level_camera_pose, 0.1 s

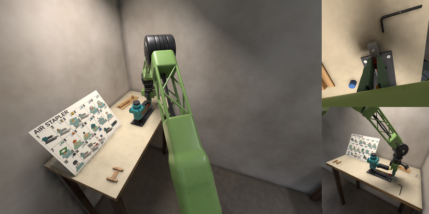R -99 669 992, 0 100 1, 94 0 -34, 10. Base. Head -23 35. Camera 707, 0 57 82, 100 0 0
R475667498500600501594500466010 B500500500 E500500

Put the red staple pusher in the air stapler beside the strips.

R475668497500600501594500466000
